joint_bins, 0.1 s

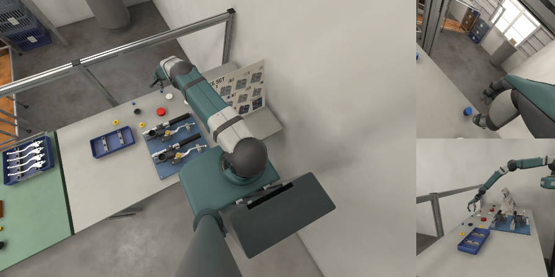R joints -8 84 50 9 0, 786 123 62, 0 0 -100, 99 14 0, 31, tips 15 24 125, 24 70 125, 7 71 125. Torso joints 857. Base. Head -25 68. Camera -9 149 934, 34 -16 -93, -42 -91 0

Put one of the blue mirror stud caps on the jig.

127 133 122 128 128 84 128 128 128 128 128 128 128 128 128 128 128 128 128 128 128
